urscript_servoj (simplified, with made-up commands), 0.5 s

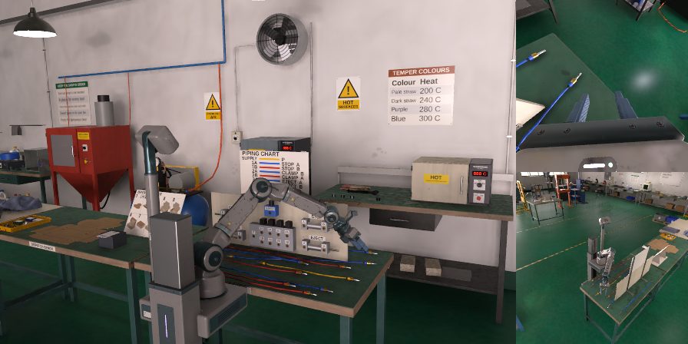R joints 16 48 -40 81 44 23 -34, 600 -505 943, 38 -54 -75, -64 -74 20, 48. Torso joints 455. Base. Camera -1316 -1062 1625, 85 50 -16, 50 -87 -3
servoj([0.2842, 0.8303, -0.6980, 1.4111, 0.7755, 0.3929, -0.6018])
rq_move(144)
set_torso([0.455])
set_base([0.000, 0.000, 0.0000])

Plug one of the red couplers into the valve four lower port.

servoj([0.0722, 0.9040, -0.9176, 1.4982, 0.7737, 0.5239, -0.1607])
set_base([0.000, 0.000, 0.0002])
